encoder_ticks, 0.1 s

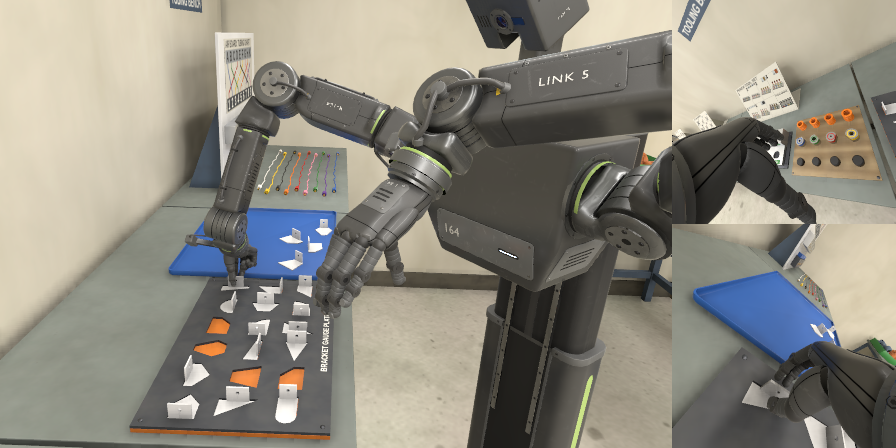R joints -55 130 -1 104 90 -65 169, 335 -506 33, -1 -5 -100, -66 -75 4, 21, tips 13 23 104, 20 56 106, 5 56 105, -9 34 54, -18 34 48. L joints 142 40 -121 125 87 -66 83, 459 116 324, 0 0 -100, -100 0 0, 81, tips 13 10 103, 18 -89 104, 3 -90 105, -11 -90 102, -24 -88 86. Torso joints 761. Base. Camera 756 485 571, -54 -77 -35, -82 56 4
1426,3523,2039,3235,3077,1312,3971,21,13,23,104,20,56,106,5,56,105,-9,34,54,-18,34,48,3659,2506,673,3471,3038,1293,2987,81,13,10,103,18,-89,104,3,-90,105,-11,-90,102,-24,-88,86,761,0,0,2048

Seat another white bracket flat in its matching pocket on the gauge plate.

1433,3522,2035,3238,3077,1311,3969,20,13,23,104,20,56,106,6,56,105,-9,34,55,-17,33,49,3659,2506,673,3471,3038,1293,2988,81,13,10,103,18,-89,104,3,-90,105,-11,-90,102,-24,-88,86,761,0,0,2048
